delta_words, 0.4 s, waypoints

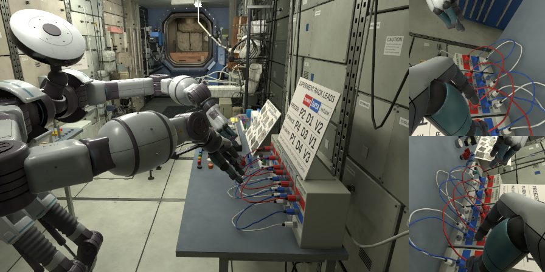R 109 409 826, 62 77 -18, 28 0 96, 18, tips 21 31 154, 23 85 155, 9 54 92. L 122 409 1149, 63 77 13, -20 0 98, 19, tips 21 -31 153, 23 -85 155, 9 -54 93. Base. Camera 653, 0 32 95, 100 1 0

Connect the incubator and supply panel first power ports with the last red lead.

done
